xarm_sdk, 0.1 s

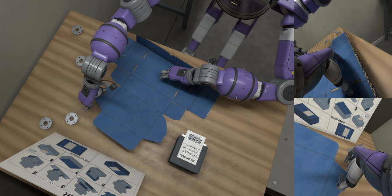R 716 -236 864, -23 5 -97, 95 -19 -24, 27, tips 16 18 107, 16 77 107, 6 44 75, -10 40 66. L 434 -26 822, 0 -3 -100, -17 99 -3, 96, tips 15 11 123, 21 -104 125, 4 -106 126, -13 -107 122. Base. Camera 818 95 1792, -23 -17 -96, -58 82 -1
right.set_servo_cartesian([715.5, -236.3, 864.1, -166.3, 0.1, 78.5])
right.set_gripper_position(242)
right.move_thumb(15.7, 17.8, 106.6)
right.move_index(16.1, 76.6, 107.1)
right.move_middle(6.4, 43.7, 74.7)
right.move_ring(-9.8, 40.2, 65.9)
left.set_servo_cartesian([434.1, -26.4, 821.5, -178.2, -0.2, -170.5])
left.set_gripper_position(850)
left.move_thumb(14.9, 10.5, 123.4)
left.move_index(20.9, -104.2, 124.7)
left.move_middle(4.0, -105.6, 125.5)
left.move_ring(-12.5, -106.5, 122.0)
base.move(0.0, 0.0, 0.0)

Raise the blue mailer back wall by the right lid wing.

right.set_servo_cartesian([715.6, -234.9, 846.1, -165.9, 0.1, 78.4])
right.set_gripper_position(240)
right.move_thumb(15.7, 17.7, 106.6)
right.move_index(16.0, 76.6, 107.0)
right.move_middle(6.3, 43.9, 74.1)
right.move_ring(-9.8, 40.2, 66.0)
left.set_servo_cartesian([423.9, 1.1, 821.5, -178.7, -0.4, -175.0])
left.set_gripper_position(849)
left.move_thumb(15.3, 11.5, 123.4)
left.move_index(21.0, -104.8, 124.4)
left.move_middle(4.0, -105.3, 124.9)
left.move_ring(-12.5, -105.9, 122.0)
base.move(0.0, 0.1, 0.0)
